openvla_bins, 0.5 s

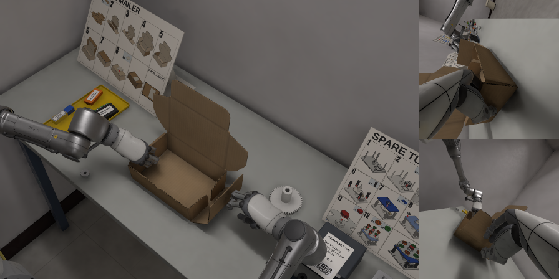R 74 190 1307, -40 11 91, -55 -82 -15, 20, tips 16 33 134, 25 68 135, 7 69 135, -11 43 72. L -182 56 1480, 36 18 91, -80 -45 40, 4, tips 16 -37 134, 25 -56 135, 7 -58 135, -11 -47 60. Base. Camera 1202, 0 -65 -76

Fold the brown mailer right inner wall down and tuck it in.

85 94 144 126 157 121 49 128 128 128 128 128 128 128 128 128 128 128 128 128 128 128 128 128 128 0 128 128 128 128 128 128 128 128 128 128 128 128 128 128 128
